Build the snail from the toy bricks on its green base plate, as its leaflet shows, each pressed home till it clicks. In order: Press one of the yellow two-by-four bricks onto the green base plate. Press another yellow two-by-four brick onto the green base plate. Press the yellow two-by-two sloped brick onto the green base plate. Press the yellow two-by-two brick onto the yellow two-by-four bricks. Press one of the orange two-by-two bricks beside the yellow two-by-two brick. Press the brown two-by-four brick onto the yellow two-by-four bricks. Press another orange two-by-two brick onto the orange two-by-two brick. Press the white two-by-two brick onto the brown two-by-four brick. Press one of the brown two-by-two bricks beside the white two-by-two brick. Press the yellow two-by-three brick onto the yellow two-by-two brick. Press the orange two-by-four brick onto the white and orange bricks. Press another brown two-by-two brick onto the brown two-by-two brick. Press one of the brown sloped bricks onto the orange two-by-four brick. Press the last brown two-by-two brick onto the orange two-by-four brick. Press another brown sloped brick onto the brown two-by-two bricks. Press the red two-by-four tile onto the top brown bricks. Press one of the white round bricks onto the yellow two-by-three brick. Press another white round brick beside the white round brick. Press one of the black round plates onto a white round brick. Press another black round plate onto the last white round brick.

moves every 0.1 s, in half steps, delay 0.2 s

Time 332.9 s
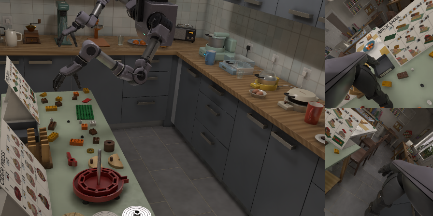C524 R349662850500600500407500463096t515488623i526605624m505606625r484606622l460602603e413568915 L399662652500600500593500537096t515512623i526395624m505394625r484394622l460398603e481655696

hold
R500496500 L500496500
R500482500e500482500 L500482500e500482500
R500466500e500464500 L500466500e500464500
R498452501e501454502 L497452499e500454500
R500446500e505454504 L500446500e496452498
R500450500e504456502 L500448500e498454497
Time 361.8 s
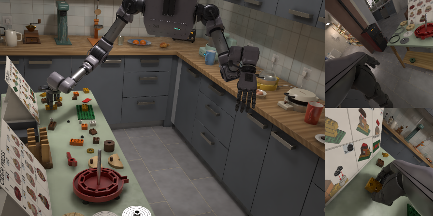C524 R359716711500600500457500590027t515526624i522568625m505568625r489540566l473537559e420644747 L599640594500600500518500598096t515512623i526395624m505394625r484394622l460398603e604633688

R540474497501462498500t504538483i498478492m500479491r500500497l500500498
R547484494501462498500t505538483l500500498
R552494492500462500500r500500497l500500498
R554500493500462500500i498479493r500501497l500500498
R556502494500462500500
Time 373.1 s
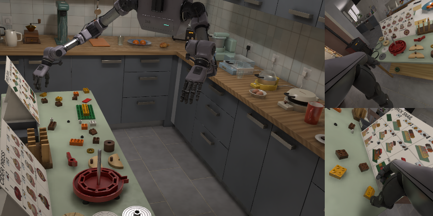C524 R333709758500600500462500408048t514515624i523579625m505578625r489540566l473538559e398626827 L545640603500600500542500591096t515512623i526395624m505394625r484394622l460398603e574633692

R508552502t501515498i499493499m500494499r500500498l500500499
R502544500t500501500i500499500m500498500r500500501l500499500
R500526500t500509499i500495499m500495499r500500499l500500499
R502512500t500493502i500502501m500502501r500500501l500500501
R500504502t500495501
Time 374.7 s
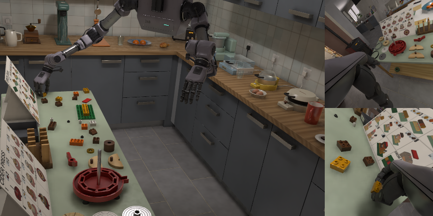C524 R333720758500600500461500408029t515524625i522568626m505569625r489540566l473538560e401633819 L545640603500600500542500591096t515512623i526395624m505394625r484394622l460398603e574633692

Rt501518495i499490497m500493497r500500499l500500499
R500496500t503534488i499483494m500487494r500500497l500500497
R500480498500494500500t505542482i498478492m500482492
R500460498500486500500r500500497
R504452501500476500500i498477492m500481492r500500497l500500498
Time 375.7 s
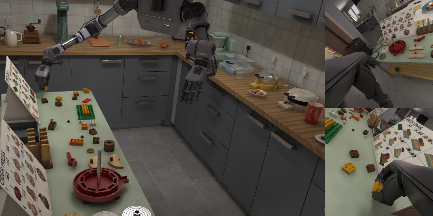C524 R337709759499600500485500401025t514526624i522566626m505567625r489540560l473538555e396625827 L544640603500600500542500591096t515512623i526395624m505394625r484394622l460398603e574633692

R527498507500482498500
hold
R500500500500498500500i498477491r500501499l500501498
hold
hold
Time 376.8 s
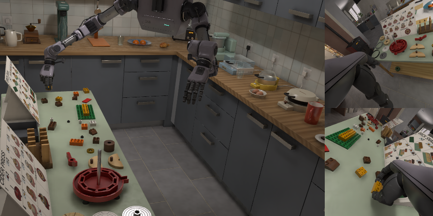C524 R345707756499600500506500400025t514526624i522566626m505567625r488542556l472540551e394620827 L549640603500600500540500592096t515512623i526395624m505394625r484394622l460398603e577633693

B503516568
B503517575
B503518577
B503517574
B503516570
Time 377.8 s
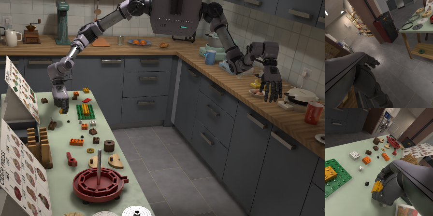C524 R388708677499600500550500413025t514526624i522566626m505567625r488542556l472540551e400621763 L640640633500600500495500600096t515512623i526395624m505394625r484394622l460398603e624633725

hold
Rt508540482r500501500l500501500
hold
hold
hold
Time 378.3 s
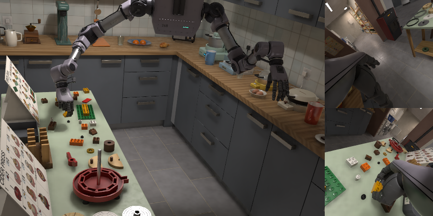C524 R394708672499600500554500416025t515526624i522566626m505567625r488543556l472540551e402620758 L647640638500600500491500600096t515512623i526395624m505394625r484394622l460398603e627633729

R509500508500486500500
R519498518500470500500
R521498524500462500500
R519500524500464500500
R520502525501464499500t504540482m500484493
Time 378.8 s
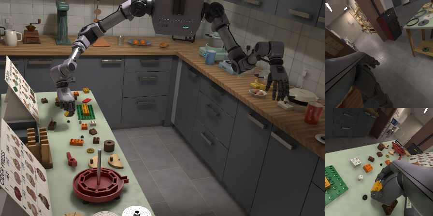C524 R396707673499600500562500422025t517526624i522566626m505566625r488543556l472541551e402620758 L647640638500600500491500600096t515512623i526395624m505394625r484394622l460398603e627633729

R520502525501464499500
R520500522501462499500
R520498522500464500500
R520500522500464500500
R520502525501464499500
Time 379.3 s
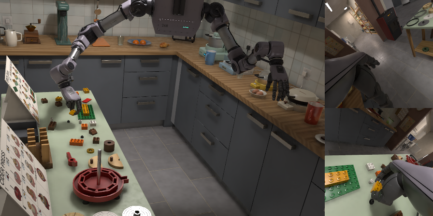C524 R401708680499600500584500446025t516526624i522566626m505566625r488543556l472541551e402620757 L647640638500600500491500600096t515512623i526395624m505394625r484394622l460398603e627633729

R520500522501464499500
R520498522501464501500
R520498522501462501500
R521500524501464499500
R521500524501464499500t503540482
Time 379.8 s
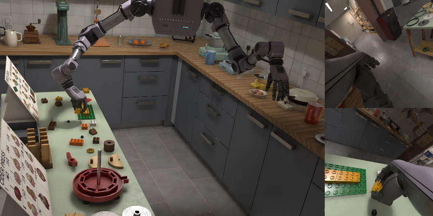C524 R406707686499600499597501477025t516526624i522566626m505566625r488543556l472541551e403622756 L647640638500600500491500600096t515512623i526395624m505394625r484394622l460398603e627633729

R521500524500464500500
R521500521500464500500
R520502522503464500500
R517510520503468500500
R513516515500474500500
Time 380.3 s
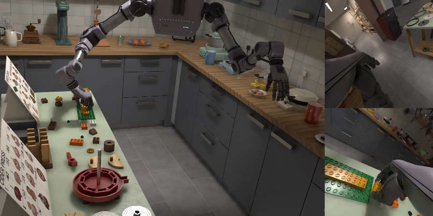C524 R412707692500600499600500510025t514526624i522566626m505566625r488543556l472541551e406625756 L647640638500600500491500600096t515512623i526395624m505394625r484394622l460398603e627633729

R509518508500484500500
R501512501
R499506499
R499504501
Rt507540482m500482492
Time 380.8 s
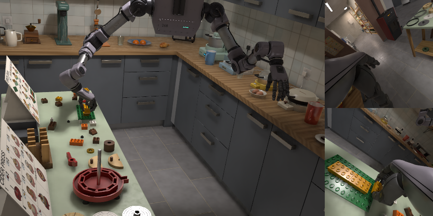C524 R415711695500600500596500529025t514526624i522566626m505567625r488543556l472541551e410630755 L647640638500600500491500600096t515512623i526395624m505394625r484394622l460398603e627633729

hold
hold
R499502501500504500500
R499508504500506500500
R499516504
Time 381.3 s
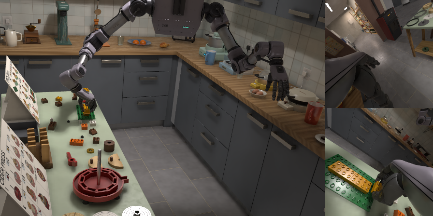C524 R415711695500600500596500529025t514526624i522566626m505566625r488543556l472541551e410630755 L647640638500600500491500600096t515512623i526395624m505394625r484394622l460398603e627633729

R500522503500502500500
R500520500
R499518501
R500514503
R500512503
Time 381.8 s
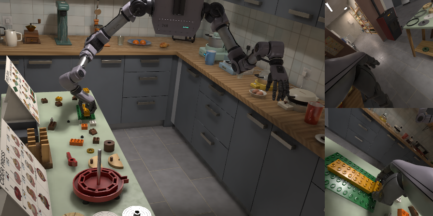C524 R414715696500600500597500526025t514526624i522566626m505566625r488543556l472541551e412632755 L647640638500600500491500600096t515512623i526395624m505394625r484394622l460398603e627633729

hold
R499504499
hold
hold
hold
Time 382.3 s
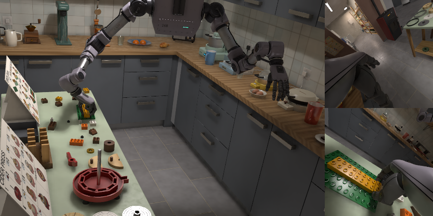C524 R414717696500600500597500526025t515526624i522566626m505567625r488543556l472541551e414633754 L647640638500600500491500600096t515512623i526395624m505394625r484394622l460398603e627633729

R500510500
R499518499
R500522500
R500526500
hold
hold
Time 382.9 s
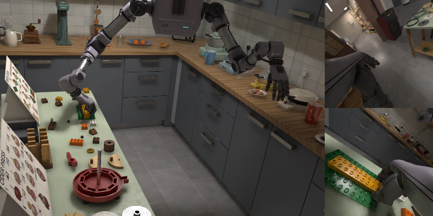C524 R414718696500600500597500526025t515527624i522566625m505567625r488543556l472541551e415634753 L647640638500600500491500600096t515512623i526395624m505394625r484394622l460398603e627632729

R501526501
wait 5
R503516500
R503508500
R503506500
R501504499
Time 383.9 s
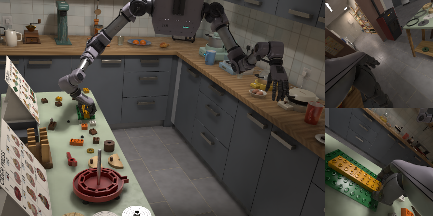C524 R414718696500600501596500526025t515527624i522567625m505567625r488543556l472541551e415634753 L647640638500600500491500600096t515512623i526395624m505394625r484394622l460398603e627633729

hold
hold
R501510499
R503518500
R503524500
R501532501
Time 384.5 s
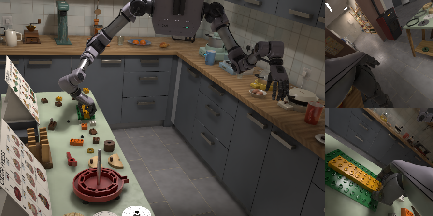C524 R414718696500600500597500526025t515527624i522567625m505567625r488543556l472541551e415634753 L647640638500600500491500600096t515512623i526395624m505394625r484394622l460398603e627633729

hold
R503532503
hold
hold
hold
hold
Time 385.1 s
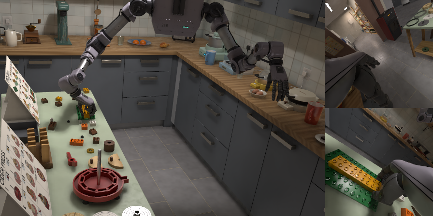C524 R414718696500600501596499527025t515527624i522567625m505568625r488543556l472541551e415634753 L647640638500600500491500600096t515512623i526395624m505394625r484394622l460398603e627633729

hold
R503530503
R503520503
R503510500
R503506500
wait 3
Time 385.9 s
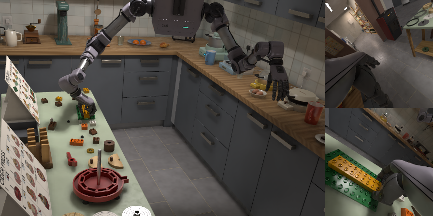C524 R414718696500600500597500526025t515527624i522567625m505567625r488543556l472541551e415634753 L647640638500600500491500600096t515512623i526395624m505394625r484394622l460398603e627633729

hold
Rt502521494i499488497m500490497
R501506501t500501500i500499500m500499500
Rt500499500i500501500m500501500
hold
Rt500500499i500501500m500501500
Rt500499500i500502500m500501500
Rt500495500i501506500m500505500
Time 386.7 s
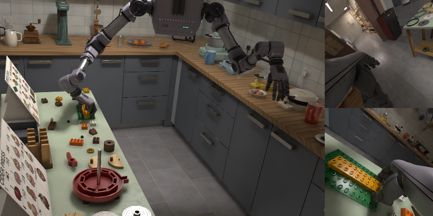C524 R414718696500600500597500526029t515524624i522568625m505569625r488543556l472541551e414634753 L647640638500600500491500600096t515512623i526395624m505394625r484394622l460398603e627633729

Rt501491500i501511500m500510500r500498504l500498504
Rt501487500i501514500m500514500r500499505l500499504
Ri501514500m500514500r500499505l500499504
Rt500497500i501507500m500511500r500499505l500499504
Rt500500501i500499501m500503501r500499505l500499504
R503498500i500498501m500498501r500498504l500499504
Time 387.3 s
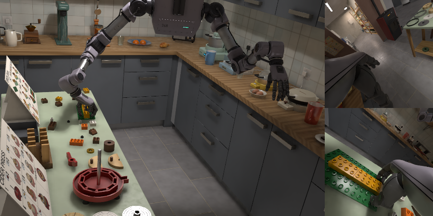C524 R414719696500600500597500526051t515514624i524580625m505581625r488542560l473539555e415634753 L647640638500600500491500600096t515512623i526395624m505394625r484394622l460398603e627633729

R503490500i500497500m500496501
R500476500t500501500i500499500m500500501
R500460500t500510499i500496500m500497500r500500499l500500499
R499464501t500501500i500499500m500499500r500500501l500499500
R500480500i500500499m500497500r500500501
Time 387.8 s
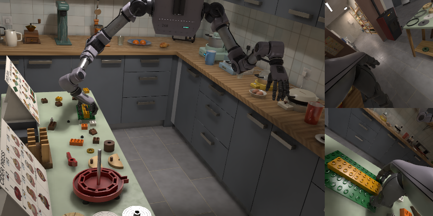C524 R414716696500600500597500526050t515515625i523579625m505581625r489540566l473538560e413632755 L647640638500600500491500600096t515512623i526395624m505394625r484394622l460398603e627633729

Ri500501500r500500501
Ri500501500m500499500
hold
Rt500504500i500497500m500496500
R500502500t500505500i500495500m500495500
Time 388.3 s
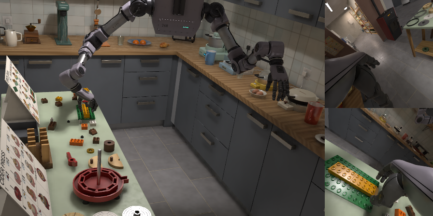C524 R414711696500600500597500526047t515516624i523578625m505578625r489540566l473537560e409629756 L647640638500600500491500600096t515512623i526395624m505394625r484394622l460398603e627633729

R501502501t500505500m500495500
Rt500505500i500495500m500495500
Rt500504500i500495500m500495500
Rt500504500i500495500m500495500
Rt500504500i500495500m500495500
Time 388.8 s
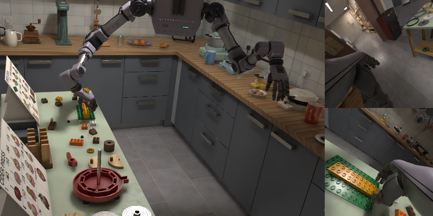C524 R414712696500600500597500526035t515522625i523572625m505572625r489540566l473537560e409629756 L647640638500600500491500600096t515512623i526395624m505394625r484394622l460398603e627633729

Rt500504500i500495500m500495500
Rt500505500i500495500m500495500
Rt500505500i500495500m500495500
Rt500505500i500495500m500495500
Rt500505500i500495500m500495500
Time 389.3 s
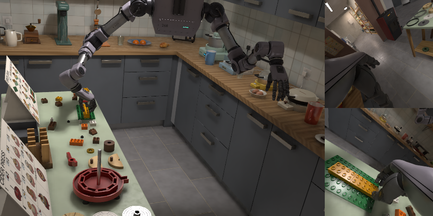C524 R414712696500600500597500526021t515528625i522564625m505564626r489540566l473537560e409629756 L647640638500600500491500600096t515512623i526395624m505394625r484394622l460398603e627633729

Rt500505500i500495500m500494500
Rt500505500i500495500
Ri500498500m500499500
Rt500510497i500495499m500495498r500500499l500501499
Rt500501500i500499500m500499500r500501500l500501500
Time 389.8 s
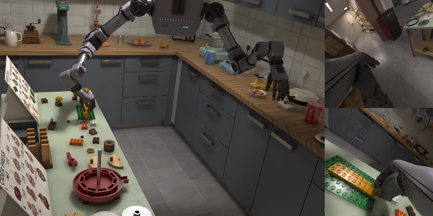C524 R414712696500600500597500526007t515535625i521557625m505556626r489540566l473537560e409629756 L647640638500600500491500600096t515512623i526395624m505394625r484394622l460398603e627633729

R501502499t499500500r500501500
Rr500500501
Rm500501500
R499500499r500499500
hold
R500502500
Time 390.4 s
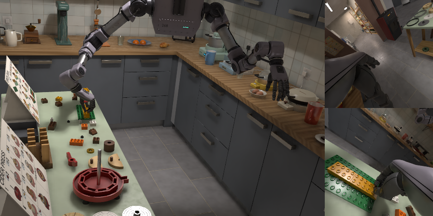C524 R414712696500600500597500526003t515538624i521556625m505555625r489540567l473538559e410629756 L647640638500600500491500600096t515512623i526395624m505394625r484394622l460398603e627633729

hold
hold
R500502500
R500508500
R500516500
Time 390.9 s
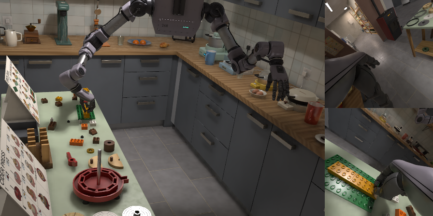C524 R414712696500600500597500526003t515537624i521556625m505556625r489540566l473538559e410630756 L647640638500600500491500600096t515512623i526395624m505394625r484394622l460398603e627633729

R500518500
R501520501
R501526501
R501528504t500499501
R501530504
